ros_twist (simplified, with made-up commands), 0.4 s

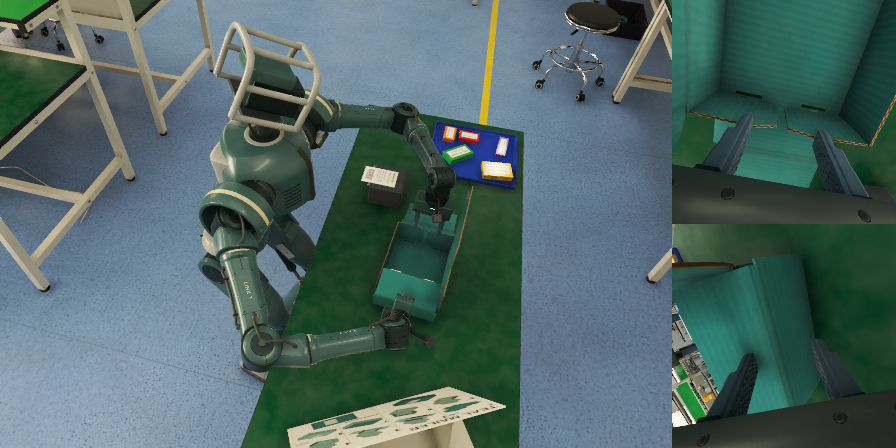R 483 -149 83, -2 76 -64, 2 -64 -76, 56. L 474 152 87, -3 -1 -100, -100 -2 3, 61. Base. Camera 529 -868 1215, -21 62 -76, 93 35 3

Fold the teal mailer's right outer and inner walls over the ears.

right_twist: {linear: {x: 0.004, y: 0.098, z: 0.020}, angular: {x: -0.37, y: -0.08, z: -0.07}}
right_gripper: {position: 0.059}
left_twist: {linear: {x: 0.000, y: 0.000, z: 0.000}, angular: {x: 0.00, y: 0.00, z: 0.00}}
left_gripper: {position: 0.064}
cmd_vel: {linear: {x: 0.000, y: 0.000}, angular: {z: 0.000}}
